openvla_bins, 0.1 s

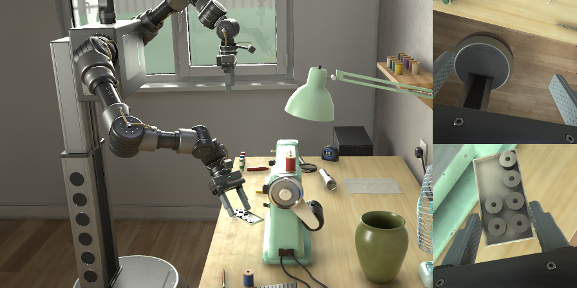R 73 209 1645, 42 87 -27, -79 21 -57, 55. L 51 -217 1928, 5 95 30, -13 31 -94, 110. Camera 791, -5 -95 -30

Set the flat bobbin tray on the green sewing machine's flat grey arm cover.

128 125 129 128 111 123 102 128 128 128 128 128 128 255
